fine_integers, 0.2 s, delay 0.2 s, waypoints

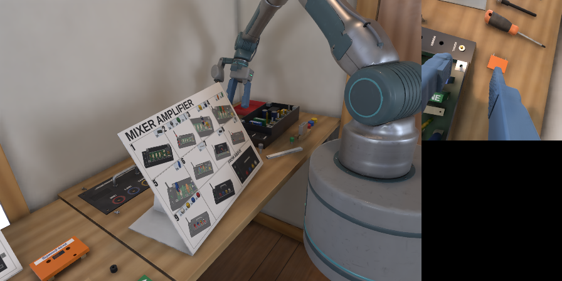R 583 -195 921, 0 50 -87, 100 0 1, 58. Base. Camera -46 691 1282, 58 -69 -43, -78 -62 -7
58307,-19460,92102,-19290,-19352,-5177,5803,0,0,0

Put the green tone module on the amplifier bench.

51786,-24519,91201,-21536,-22062,-819,5804,1,15,5
